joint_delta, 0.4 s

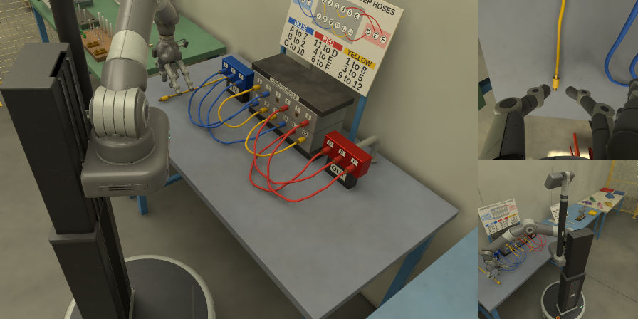R joints -84 62 -3 64 -13 65 118, 138 692 98, -3 -2 -100, 56 -83 0, 28, tips 0 -27 176, 30 124 157, 0 25 178, -30 125 157. Torso joints 866. Base. Camera 228 -830 1026, 11 73 -67, 99 -11 5

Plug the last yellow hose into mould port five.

R497537498485521462535499t500500500i500499500m500500500r500500500 B500500500
